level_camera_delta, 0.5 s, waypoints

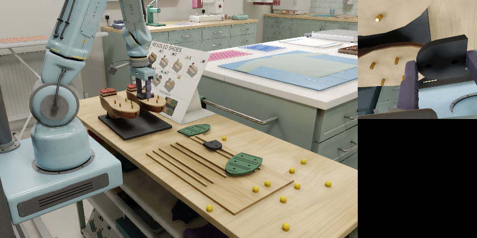R -139 332 1104, 0 100 -1, 58 -1 -82, 51. Base. Camera 1258, 0 37 93, 100 1 0

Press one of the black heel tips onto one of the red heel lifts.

R371488634500504500491 B500500500
